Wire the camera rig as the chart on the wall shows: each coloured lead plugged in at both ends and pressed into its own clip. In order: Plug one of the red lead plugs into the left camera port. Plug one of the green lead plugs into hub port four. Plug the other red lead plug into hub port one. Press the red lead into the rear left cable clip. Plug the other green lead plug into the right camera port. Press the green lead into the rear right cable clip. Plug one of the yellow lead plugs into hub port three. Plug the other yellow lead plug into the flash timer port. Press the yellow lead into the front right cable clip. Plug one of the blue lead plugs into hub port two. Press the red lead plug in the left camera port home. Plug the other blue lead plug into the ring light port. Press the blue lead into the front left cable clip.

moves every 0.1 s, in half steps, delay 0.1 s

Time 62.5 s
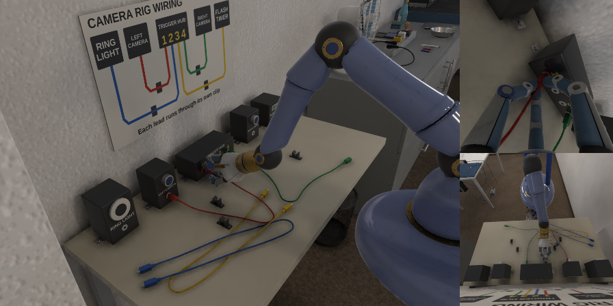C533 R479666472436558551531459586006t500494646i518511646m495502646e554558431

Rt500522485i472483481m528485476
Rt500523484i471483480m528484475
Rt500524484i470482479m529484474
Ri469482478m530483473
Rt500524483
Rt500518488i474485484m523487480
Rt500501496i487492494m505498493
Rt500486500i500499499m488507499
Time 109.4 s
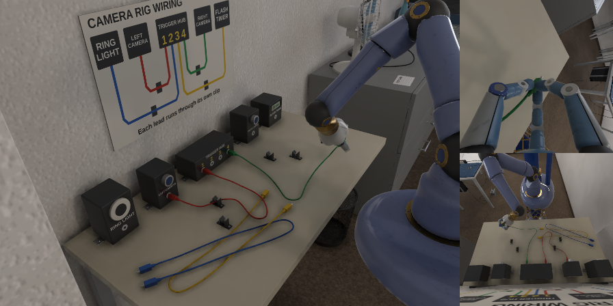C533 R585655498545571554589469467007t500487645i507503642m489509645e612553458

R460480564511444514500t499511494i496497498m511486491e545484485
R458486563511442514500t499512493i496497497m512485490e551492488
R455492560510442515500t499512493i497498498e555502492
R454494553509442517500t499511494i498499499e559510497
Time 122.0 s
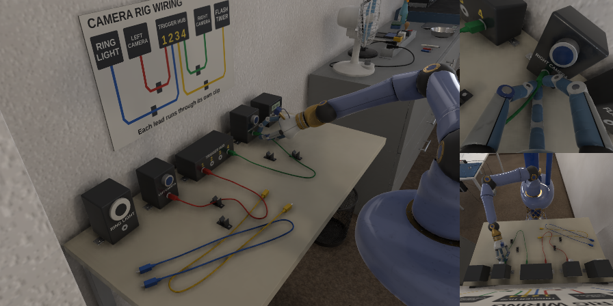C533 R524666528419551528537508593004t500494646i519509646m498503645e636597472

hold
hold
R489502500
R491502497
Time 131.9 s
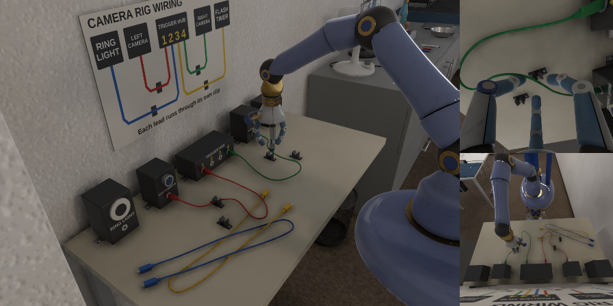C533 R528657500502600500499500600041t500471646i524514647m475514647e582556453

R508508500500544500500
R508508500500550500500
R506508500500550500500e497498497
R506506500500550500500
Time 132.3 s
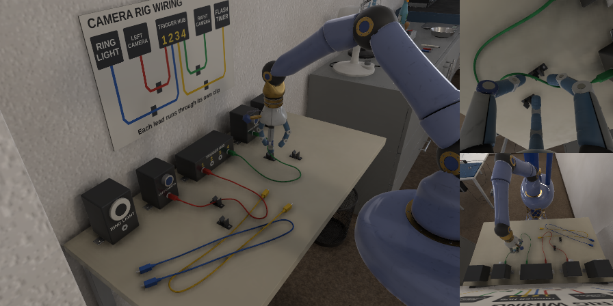C533 R530659501502600499530500595041t500471646i524514647m475514647e580555452

R506504500500548500500
R503504497500540500500
R503504497500532500500
R501502499500518500500
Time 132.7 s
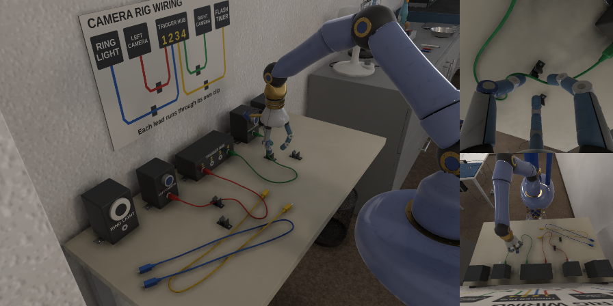C533 R531660500501600499560500580041t500471646i525515647m475514647e579555451

hold
R500500500
hold
hold
R501508499
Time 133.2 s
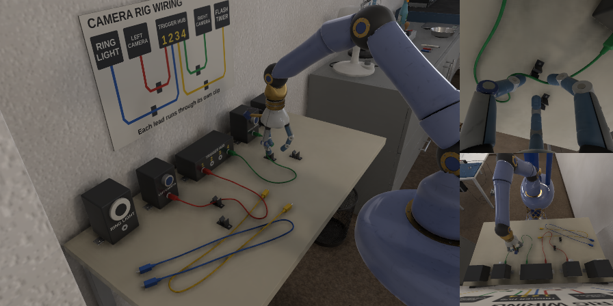C533 R531661500501600499566500575042t500471646i525515647m475514647e578554450

R504516496i500499499
R503520494
R501520496
R500520500
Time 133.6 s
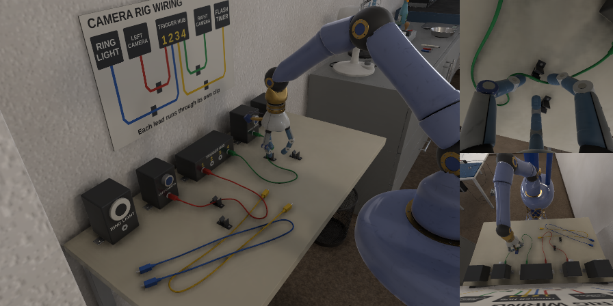C533 R532664500501600499566500575042t500471646i526514646m475514647e578555451

R500518500
R500514500i498500500
R501512499
R501512499
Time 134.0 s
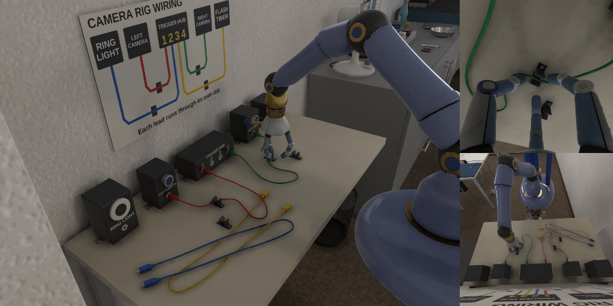C533 R532668500501600499566500575042t500471646i526514646m475514647e577557452

R500510500i497499500
R500506500
hold
Ri497499500
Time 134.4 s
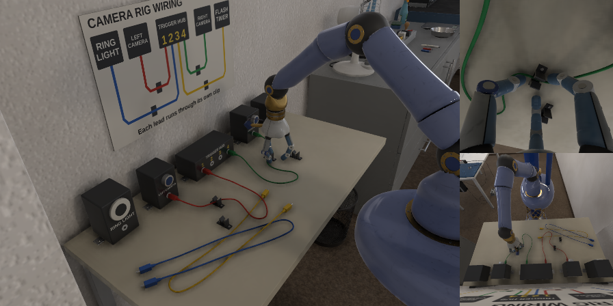C533 R532669500501600499566500575042t500472646i526515647m475514647e577558452

hold
Ri496499499
hold
R500500500500498500500t500497500i498500499m498502500
R501500501501486499500t500492500i502502499m495503500
R504500504500472500500t500491500i504503499
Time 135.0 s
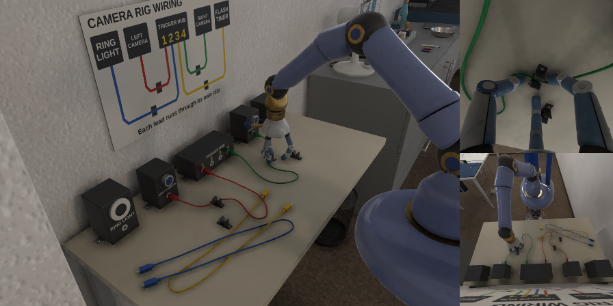C533 R532669500501600499565500576043t500471646i525515647m474515647e577558452

R504498504500462500500i504503500
R503496506500460500500t500495500i504503500m498501500
R501490507500462500500
R500482506500468500500i500501500m501499500
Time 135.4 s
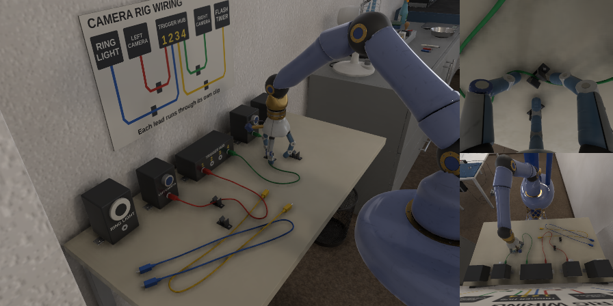C533 R532669501502600500542499591055t500462646i529517646m470517647e579558454

R501470501500480500500t500505499i494496499m506497498
R500460497500494500500t500511498i488492497m512493496e515482493
R503452489500512500500t500503500i501500500m498501500
R505446480500524500500i505503501
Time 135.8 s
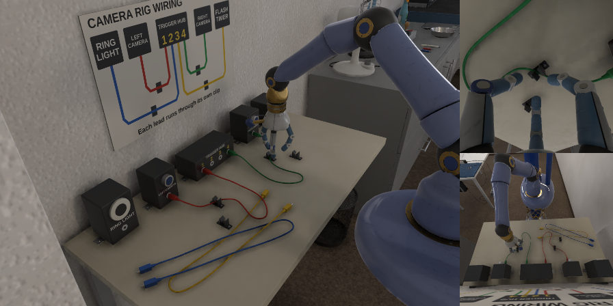C533 R532662501502600500532499595041t500468645i523513645m477513644e581556453

R507446467500532500500
R507454465499534499500m497502501
R505472477499522499500
hold
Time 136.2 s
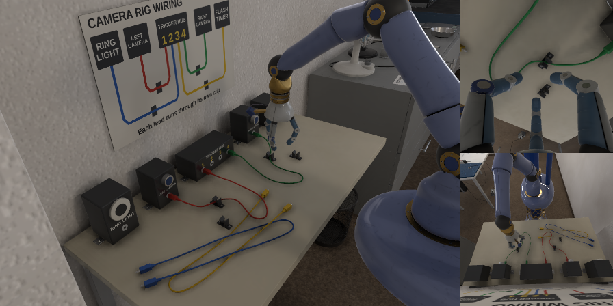C533 R534652495502600500552499586053t500465646i530517646m470517646e583547446

R501500499
hold
R499500496501502501500t500502500i498499500m502499500
R490502476507512504500t500507500i494496500m507496500
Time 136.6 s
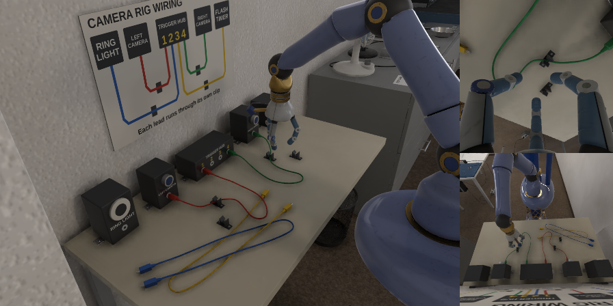C533 R534651494502600500553499585053t500465646i530517646m470517646e583546445

R480504452517524508500t500508500i493496500
R472504434527536510500t500504499i495497498m506497498
R470506428533546510500t500500501i499500500m501499500
R468508430537550508500t500503501i497498501m503498501
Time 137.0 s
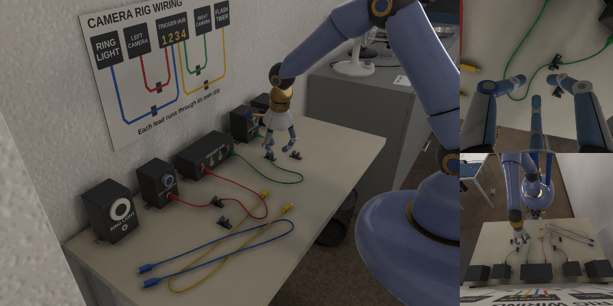C533 R530652484498599514569491572038t500472646i524514645m477513646e580540436

R468508430538550504500t500503501i498499501m502499501
R470506431540550500500t500505500i497498501
R470508434540550497500t500505498i495497498m506497498
R467510434541552492500t500510496i488493495m512493494e398554353
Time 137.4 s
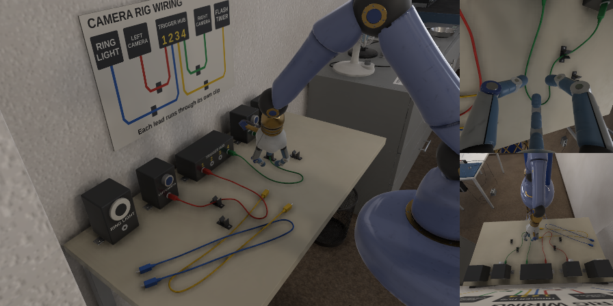C533 R524654470505592539590479538033t500476647i522513647m479512647e566537412

R465512433541552490500t500500501i499500500m500500501e398582347
R464520428539548485500t500497502m497502502e406610344
R468528432532542484500t500495502e421632358
R472532442522526488500e448612396
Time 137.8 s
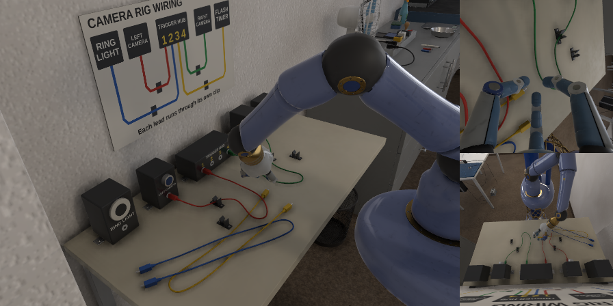C533 R518657456528578556595468497028t500478647i518511646m482511646e546551383

R478532456511512494500e474576438
R491520477e488538472
Ri501500500m499500500
R500500500
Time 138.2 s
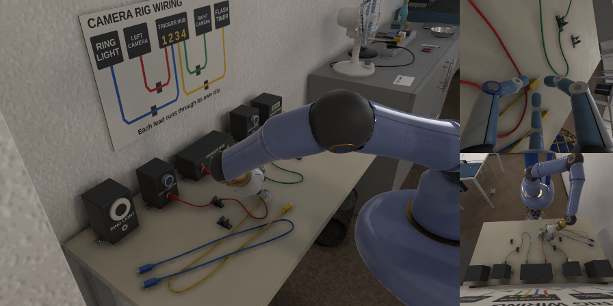C533 R515662449536572559593465486030t500477647i520512646m480512647e539568367

hold
hold
R514506508500502500500e499508496
R528514514501504499500e496518490
R526524511501504499500e491530486
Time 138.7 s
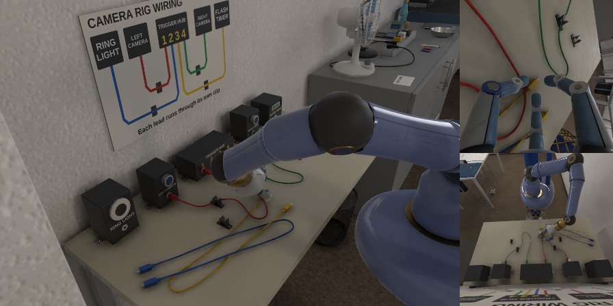C533 R516663450537572559592465485031t500477647i520512646m480512647e539569367

R514528506e490536485
R503526497500502500500e493532485
R496518490e496524487
Re500510492
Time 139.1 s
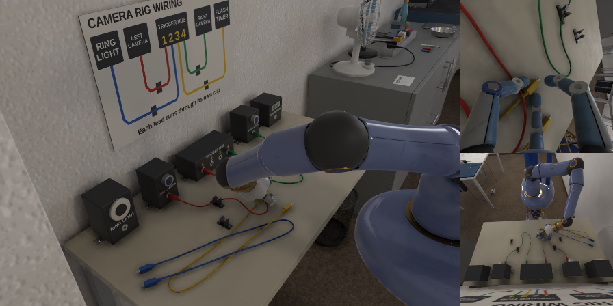C533 R519668450538571559592464483029t500479646i520512646m481512647e537575364

hold
Rt500495502
Rt500494502m497499500
R500506497t500498502i498499500m500497500
R500510497t500501502i493496501m502497501e497510497
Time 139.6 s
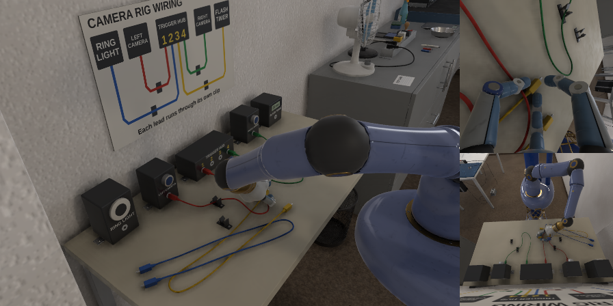C533 R519668450538571559592465483028t500480645i520512646m482512646e537577363

R500514497i492495501m502497501e497516494
Rt500501502i496497500m502497501e497512497
Rt500501502i496498499m502496500
Rt500498501i495497498m501496499
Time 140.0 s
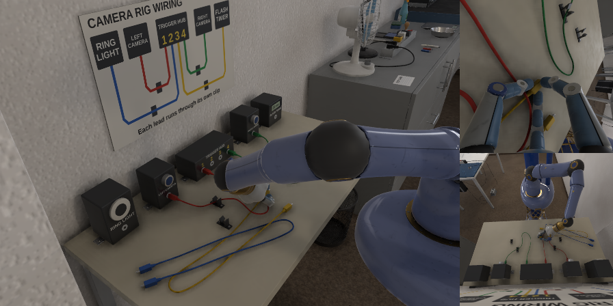C533 R518669450538571559592465483016t500486645i514508647m487511646e537578361

Rt500504498i487493494m509492495
Rt500509495i481489489m516488490
Rt500510495i483490489m516487489
R503504500m515488490
R501498501e500506494
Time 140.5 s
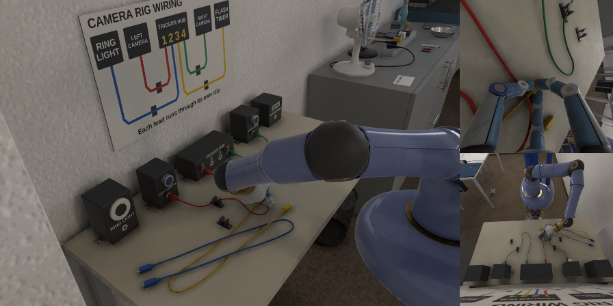C533 R518669450538571559592465483009t500488644i510505645m489509645e537578361

R501492501t500509496i484492490m514489491e503502491
R501486501e503500491
R500482500i489494493m514490491e504498490
R500482500t500506498i497499499m508493495e504500490
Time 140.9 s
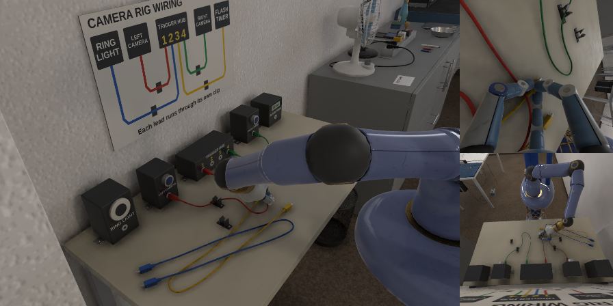C533 R518667450538571559592464483004t500487645i503501641m490509645e538579360

Rt500504498i501501502m504494497
R500496500t500504499i502501502m503494498
R500498500t500502499i504503503m501496499
Rt500501500i505503504m499497500
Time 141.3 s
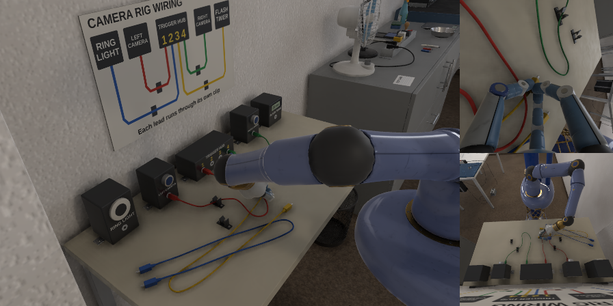C533 R518665450538572558592464483000t500488645i500500641m491508645e538579359

hold
hold
Rm502498499
R504502504m501499499
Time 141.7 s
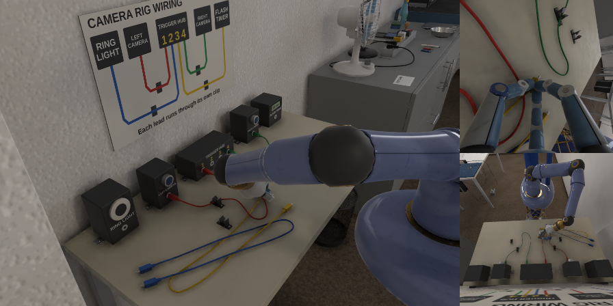C533 R518665450538571558592464483004t500488645i505503644m490507645e538579359

R509504511t500500501i502501501m500499500e497506503
R512504520e496512501
R513504521t500499500i502502501e494512503
R514504522e496508504
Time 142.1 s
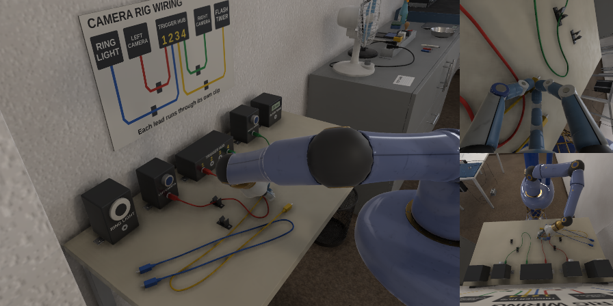C533 R520666452538572558592464483006t500487646i506503645m489507646e538580359

R514504520i501501501e496506507
R509504514
Rt500500501
Rm499500500
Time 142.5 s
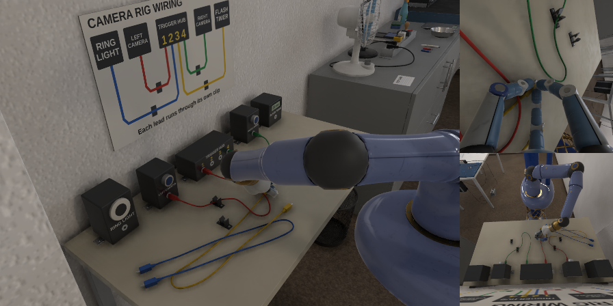C533 R522666456538572558592464483007t500486646i507505646m489507646e537581360

hold
Rm499500501
Ri501500500m499500501
Rt500497500i505502501m496501501
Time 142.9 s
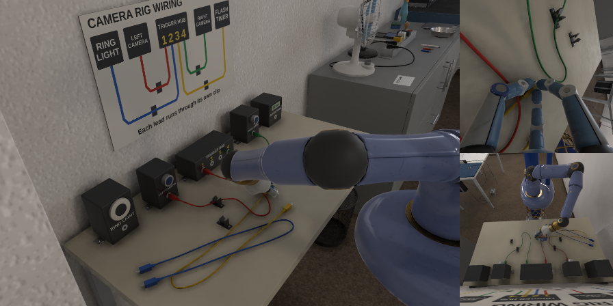C533 R522667456538571558592464483008t500486647i507505646m489507646e537581360

Rt500492500i510506501m492503501
Rt500491500i512507500m491504500
Rt500493500m492504500
hold
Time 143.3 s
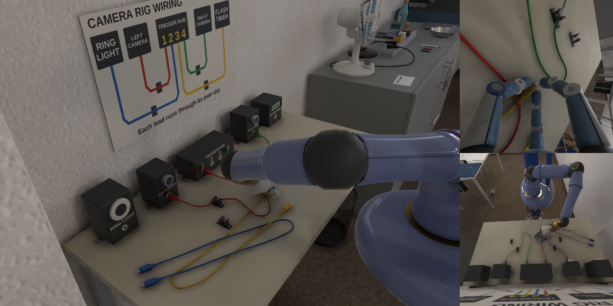C533 R522667456538571558592464483022t500480647i515509647m484510646e537581360

Rm498501500
hold
hold
R501498501
R501494501
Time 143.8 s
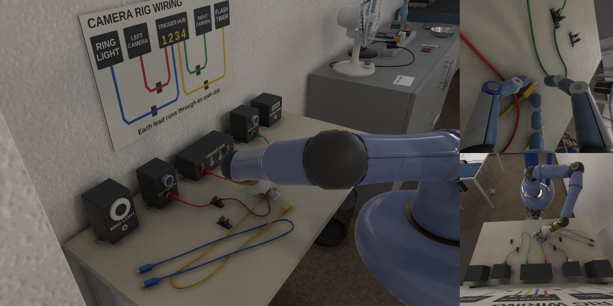C533 R522667456538571558592464483031t500477647i520512646m479512646e537581360

R500492500
R500492500
hold
hold
